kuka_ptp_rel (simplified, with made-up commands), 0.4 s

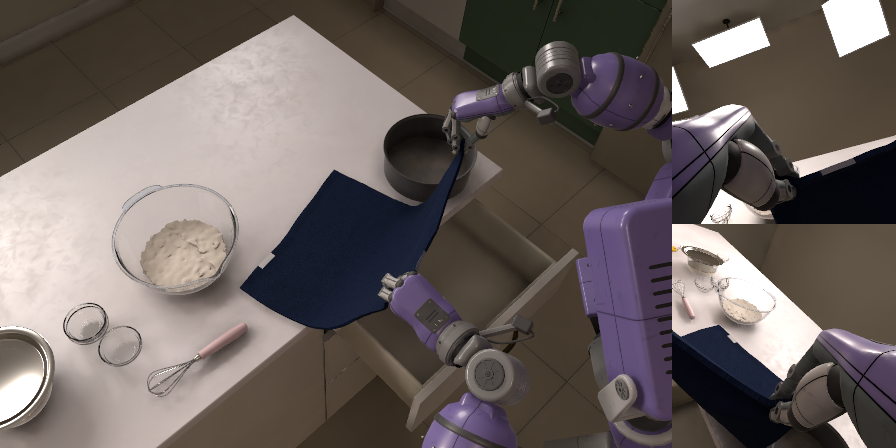R joints 93 129 -40 111 120 -65 8, 321 -483 1165, 13 11 -98, 97 -19 11, 0, tips 15 40 125, 21 51 126, 4 50 125, -12 47 122. L joints 115 13 -61 125 -145 73 -104, 432 -180 1179, 29 -62 -73, -68 40 -61, 0, tips 13 -39 124, 22 -50 126, 3 -52 127, -11 -44 120. Torso joints 375. Camera 510 310 2047, 3 -57 -82, -100 -5 0

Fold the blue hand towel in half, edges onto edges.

R: PTP_REL {A1 -0.26, A2 -0.16, A3 -0.55, A4 0.26, A5 -0.42, A6 0.53, A7 0.42}
L: PTP_REL {A1 -0.81, A2 0.18, A3 -0.42, A4 -0.45, A5 -0.75, A6 -1.26, A7 -0.41}
